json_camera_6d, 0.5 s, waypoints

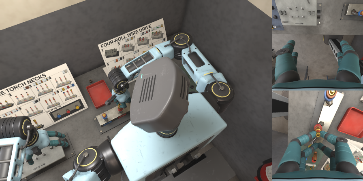R -70 62 1029, 3 50 87, -74 -57 35, 4, tips 18 -9 130, 19 12 130, -19 5 130, -19 -5 130. L -329 216 745, 2 50 86, 87 -43 23, 112, tips 19 66 131, 19 -66 131, -19 -66 131, -19 66 131. Base. Camera 1079, -2 -50 -86
{"right": {"position": [-0.070, 0.062, 1.029], "rotation": [-0.674, 0.648, -0.355, -0.738, -0.574, 0.355], "gripper": 0.004, "thumb": [0.018, -0.009, 0.130], "index": [0.019, 0.012, 0.130], "middle": [-0.019, 0.005, 0.130], "ring": [-0.019, -0.005, 0.130]}, "left": {"position": [-0.329, 0.216, 0.745], "rotation": [-0.489, -0.748, 0.449, 0.872, -0.434, 0.228], "gripper": 0.112, "thumb": [0.019, 0.066, 0.131], "index": [0.019, -0.066, 0.131], "middle": [-0.019, -0.066, 0.131], "ring": [-0.019, 0.066, 0.131]}, "base": [0.000, 0.000, 0.000]}

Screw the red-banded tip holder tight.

{"right": {"position": [-0.068, 0.066, 1.027], "rotation": [-0.870, 0.438, -0.226, -0.492, -0.746, 0.448], "gripper": 0.000, "thumb": [0.019, 0.008, 0.122], "index": [0.019, -0.014, 0.116], "middle": [-0.019, -0.019, 0.114], "ring": [-0.019, 0.019, 0.114]}, "left": {"position": [-0.329, 0.216, 0.745], "rotation": [-0.489, -0.749, 0.448, 0.872, -0.433, 0.228], "gripper": 0.112, "thumb": [0.019, 0.066, 0.131], "index": [0.019, -0.066, 0.131], "middle": [-0.019, -0.066, 0.131], "ring": [-0.019, 0.066, 0.131]}, "base": [0.000, 0.000, 0.000]}
